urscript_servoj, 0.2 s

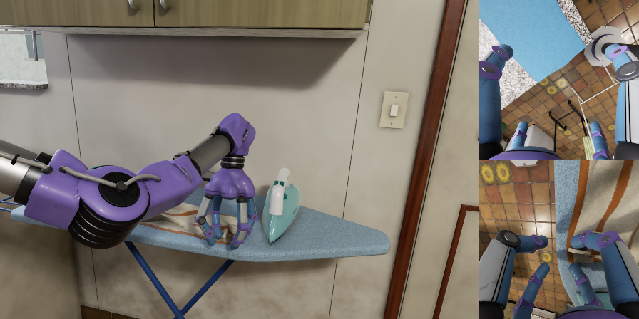R joints 22 54 69 106 -148 95, 461 -693 907, -24 3 -97, 58 -80 -17, 60, tips 0 -40 179, 40 0 178, 0 40 178, -40 0 178. L joints -1 137 118 -70 81 -93, 444 406 1199, 0 0 -100, 0 -100 0, 195, tips 0 110 179, 110 0 179, 0 -110 179, -110 0 179. Camera -268 -806 1345, 95 11 -30, 13 -99 3
servoj([0.3889, 0.9386, 1.1999, 1.8548, -2.5805, 1.6594]) # right
rq_move(177) # right
set_thumb([0.000, -0.040, 0.179]) # right
set_index([0.040, 0.000, 0.178]) # right
set_middle([0.000, 0.040, 0.178]) # right
set_ring([-0.040, 0.000, 0.178]) # right
servoj([-0.0246, 2.3946, 2.0546, -1.2226, 1.4193, -1.6303]) # left
rq_move(0) # left
set_thumb([0.000, 0.110, 0.179]) # left
set_index([0.110, 0.000, 0.179]) # left
set_middle([0.000, -0.110, 0.179]) # left
set_ring([-0.110, 0.000, 0.179]) # left

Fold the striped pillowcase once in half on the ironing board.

servoj([0.3850, 0.9438, 1.2003, 1.8585, -2.5760, 1.6557]) # right
rq_move(176) # right
